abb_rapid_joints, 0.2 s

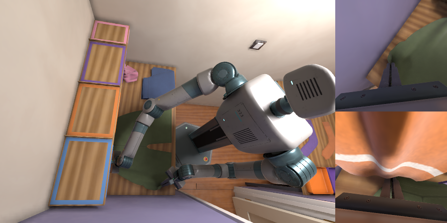R joints 44 16 -60 61 10 -69 79, 774 -227 28, 49 -29 -82, -52 -86 0, 6. L joints -2 2 -30 111 -17 -85 36, 501 91 42, 49 7 -87, 14 -99 0, 4. Torso joints 905. Base. Camera 610 -74 1202, -32 -21 -92, -85 50 17
T_ROB_R: MoveAbsJ [43.5,16.2,-60.2,61.4,10.3,-68.8,78.6], vmax, fine, tool0;
T_ROB_R: g_MoveTo 5.8;
T_ROB_L: MoveAbsJ [-1.7,1.9,-29.7,111.1,-17.3,-84.6,36.0], vmax, fine, tool0;
T_ROB_L: g_MoveTo 3.8;
Set_torso [905.3];
Set_base [0.0,0.0,0.0];

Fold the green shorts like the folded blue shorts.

T_ROB_R: MoveAbsJ [43.3,18.2,-59.5,65.5,11.0,-71.0,78.1], vmax, fine, tool0;
T_ROB_R: g_MoveTo 0.0;
T_ROB_L: MoveAbsJ [0.4,2.6,-30.5,115.4,-11.5,-91.3,29.5], vmax, fine, tool0;
T_ROB_L: g_MoveTo 0.7;
